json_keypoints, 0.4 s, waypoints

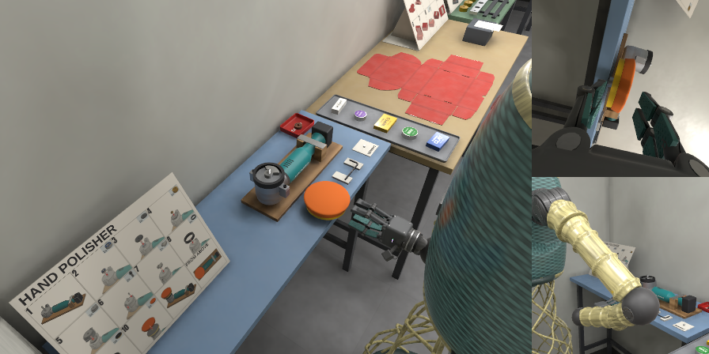R 411 -202 30, 100 0 0, 0 0 100, 56. Base. Camera 162 527 929, 44 -55 -71, -80 -59 -4
{"arm": {"points": [290.6, -202.2, 30.0, 410.6, -201.7, -7.8, 410.6, -201.6, 67.9]}, "base": [0.0, 0.0, 0.000]}

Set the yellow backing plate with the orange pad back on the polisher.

{"arm": {"points": [333.1, -200.7, 27.2, 453.1, -200.2, -10.6, 453.1, -200.1, 65.1]}}
